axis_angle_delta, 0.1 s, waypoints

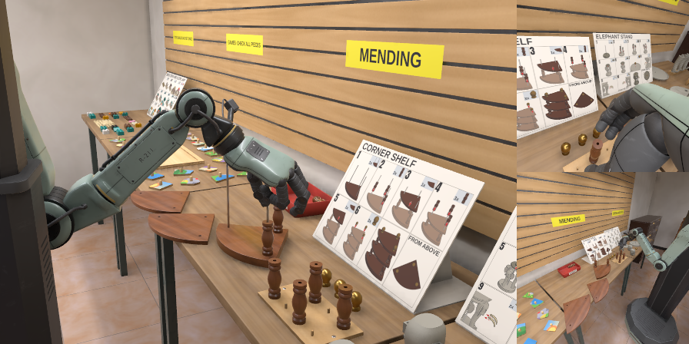R 85 -541 221, 32 -25 -91, -62 -78 0, 49, tips 19 22 149, 31 90 150, 8 90 150, -13 49 80. Base. Camera -854 -305 576, 94 -19 -29, -20 -98 0

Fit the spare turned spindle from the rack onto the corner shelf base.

position: -0.6 1.3 -5.8; rotation: -0.09 -0.06 -0.99 0.9; gripper: 4.9; thumb: 0.0 0.0 0.0; ring: 0.0 0.0 0.0
base: -0.1 0.0 0.0
